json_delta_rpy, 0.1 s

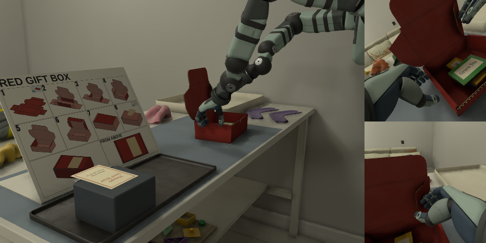R 587 -58 924, 45 60 -67, 76 -65 -7, 20, tips 12 22 104, 18 55 103, 2 56 105, -11 56 102. L 545 127 853, -5 -38 -93, -99 12 1, 43, tips 13 -11 104, 18 -65 106, 4 -68 105, -10 -68 102. Base. Camera 190 1193 1123, 39 -89 -23, -91 -41 1

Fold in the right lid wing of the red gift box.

{"right": {"position": {"x": 1.2, "y": -0.1, "z": -0.2}, "grip": 0.30, "index": {"index_x": -0.4, "index_y": 1.8, "index_z": 0.4}}, "left": {"grip": 0.58, "index": {"index_x": -0.1, "index_y": -1.2, "index_z": -0.4}}}
